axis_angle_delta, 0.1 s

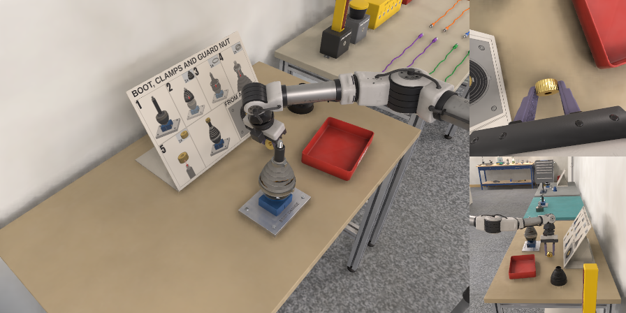R 816 -284 873, -18 -33 -93, -88 48 0, 36. Base. Camera 723 601 1674, 16 -70 -69, -98 -21 -2

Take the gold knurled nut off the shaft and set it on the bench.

position: 0.2 0.7 0.1; rotation: 0.89 -0.44 0.11 9.4; gripper: 0.1
base: 0.0 0.0 0.0
